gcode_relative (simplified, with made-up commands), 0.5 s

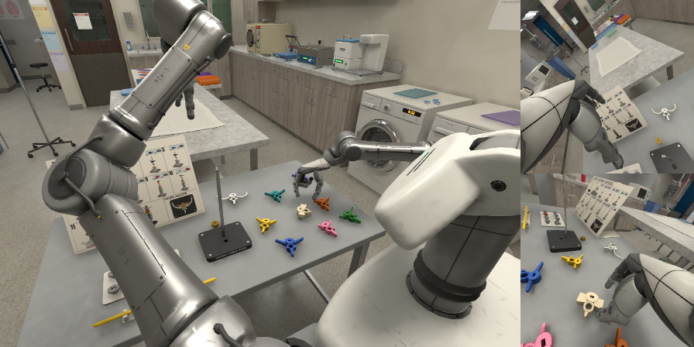R 568 -276 838, -17 26 -95, 81 58 1, 28, tips 13 19 134, 17 78 136, 7 47 80, -10 43 71. L 665 88 1197, 0 0 -100, -100 0 0, 74, tips 9 10 133, 16 -112 134, 6 -47 80, -11 -43 71. Base. Camera 7 287 1394, 72 -47 -51, -55 -84 0

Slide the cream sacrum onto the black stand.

T1 G91 G1 X0.5 Y0.0 Z-10.7 A0.0 B0.0 C0.0 S21.7
T1 M100 (thumb) 0.5 4.8 -0.1
T1 M100 (index) 0.1 -1.8 -0.3
T1 M100 (middle) 0.0 0.2 -1.3
T1 M100 (ring) -1.2 0.0 -0.3
T2 G91 G1 X0.0 Y0.0 Z0.0 A0.0 B0.0 C0.0 S73.7
